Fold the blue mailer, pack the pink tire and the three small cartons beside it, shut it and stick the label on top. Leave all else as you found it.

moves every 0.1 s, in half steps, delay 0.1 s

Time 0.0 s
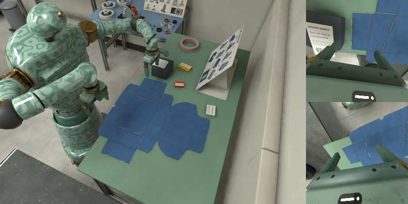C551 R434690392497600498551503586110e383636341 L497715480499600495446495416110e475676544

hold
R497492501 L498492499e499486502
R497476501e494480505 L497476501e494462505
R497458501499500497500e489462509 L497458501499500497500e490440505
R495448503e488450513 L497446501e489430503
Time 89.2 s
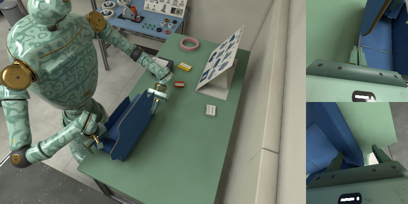C551 R436725358508600502434507425088e369696333 L498731408461563432412498548002e475705504

R509516497492480498500e502508507
R507520498494484498500e498510506
R505522497496488499500
R503520499498492499500
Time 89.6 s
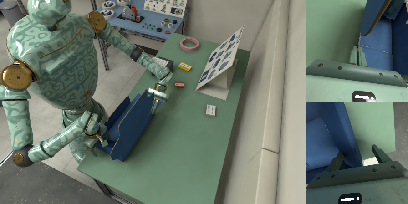C551 R438728357510600498446504416088e369698334 L498731408461563432412498548002e475705504

R503514499499494497500
hold
R500502500
hold
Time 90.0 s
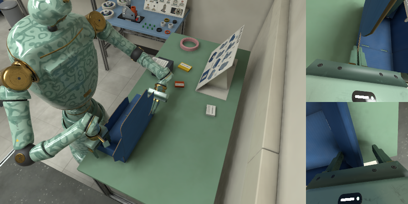C551 R439731357511599498450504413088e368701336 L498731408461562432412498548002e475705504

hold
R497506495499492502494
R497510491499486502500
R498508493500488500494
hold
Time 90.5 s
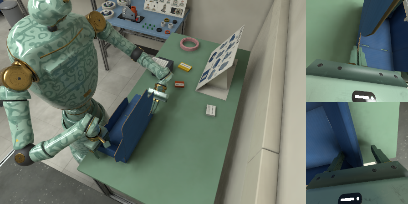C551 R439732356511599499455504411082e368701337 L498731408461562432412498548002e475705504

R500500500498500499494
hold
R498500499500500500494
hold
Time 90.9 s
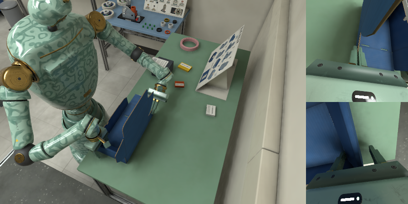C551 R439732356511599499456504410071e367701337 L498731408461562432412498548002e475705504

R498500499500500500494
hold
R500500500499500502494
hold
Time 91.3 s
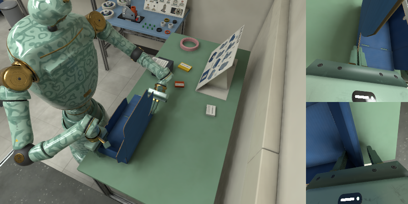C551 R438732356511599499456504410059e367701337 L498731408461562432412498548002e475705504

R500500500500500500494
hold
R498500499498500499494
hold
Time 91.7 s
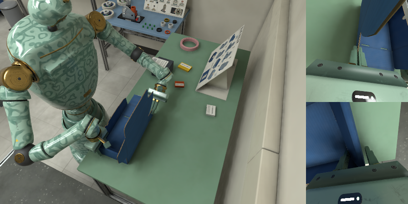C551 R439732356511599499456504410047e367701337 L498731408461562432412497548002e475705504

R498500499500500500494
hold
R498500499499500502494
hold
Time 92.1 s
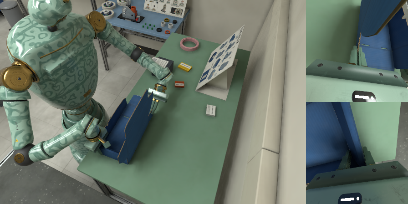C551 R438732356511599499456504410036e367701337 L498731408461562432412497548002e475705504

R500500500500500500494
hold
R502500501500500500494
hold
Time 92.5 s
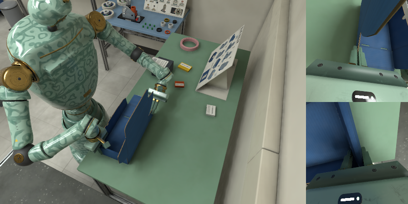C551 R438732356511599499457504410028e367701337 L498731408461562432412498548002e475705504

R502500501497502501494
R499502502497502501500
hold
hold
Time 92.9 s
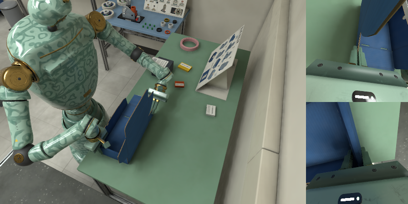C551 R438732356512599499457504410026e367701337 L498731408461562432412498548002e475705504

R502500501499500502504
hold
hold
R502502501497502501504
